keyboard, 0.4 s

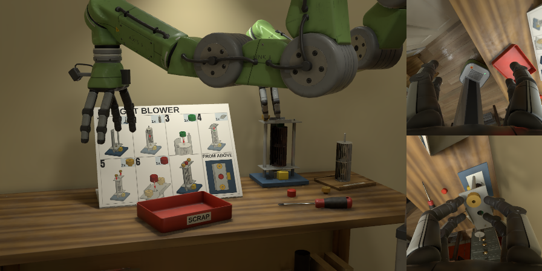R 220 217 1606, 15 99 -1, 6 0 100, 35, tips 19 -26 146, 18 26 147, -18 25 146, -18 -25 147. L -201 185 1074, 0 100 0, 30 0 96, 126, tips 18 74 147, 18 -74 147, -18 -74 147, -18 74 147. Base. Camera 1298, 0 18 98, 100 0 0

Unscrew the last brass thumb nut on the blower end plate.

R> s1 e2 x13 thumb -1 8 0 index 0 -8 0 middle 0 -7 0 ring 0 8 0
